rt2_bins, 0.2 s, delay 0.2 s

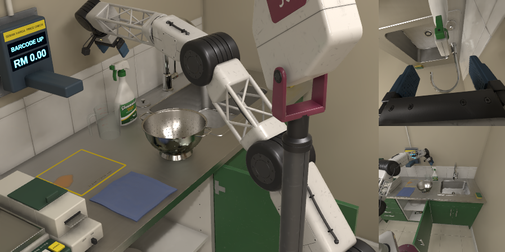R 1050 497 1237, 35 -36 -87, 72 70 0, 94. Camera -933 534 1909, 88 -14 -46, -18 -98 -4

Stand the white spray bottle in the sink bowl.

0 131 127 114 128 128 128 60
